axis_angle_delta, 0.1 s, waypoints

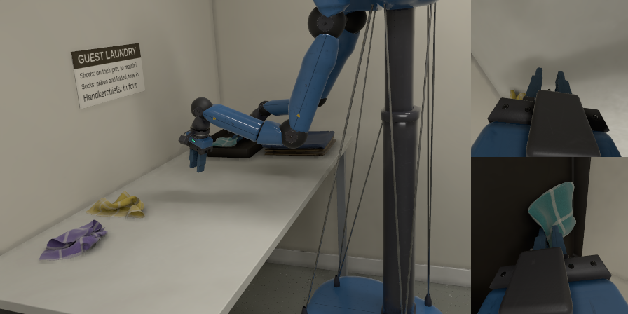R 692 -442 33, 74 0 -67, 67 0 74, 14. L 555 254 106, 24 -11 -96, -88 38 -26, 29. Base. Camera -262 1768 601, 39 -88 -27, -92 -38 -8

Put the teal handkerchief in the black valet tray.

right position: 0.0 0.0 0.4; rotation: 0.81 -0.59 -0.02 0.8; gripper: 2.0
left position: 0.1 0.0 -0.1
base: 0.0 0.0 0.0
